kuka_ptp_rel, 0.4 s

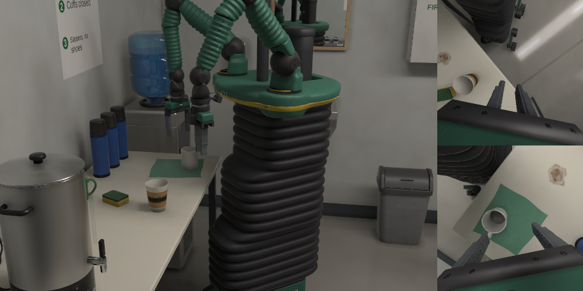R joints 37 45 4 141 26 -6 14, 271 -331 191, -1 0 -100, 96 28 0, 98. L joints 9 31 9 125 -11 25 8, 412 203 287, 0 0 -100, 0 100 0, 26. Torso joints 868. Base. Camera 1145 1734 875, -44 -84 -32, -88 47 -1

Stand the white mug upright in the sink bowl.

R: PTP_REL {A1 11.60, A2 13.04, A3 4.17, A4 0.78, A5 -4.69, A6 -14.27, A7 2.29}
R: GRIP(109.4)
L: PTP_REL {A1 0.21, A2 0.18, A3 0.05, A4 -0.19, A5 0.03, A6 0.06, A7 -0.21}
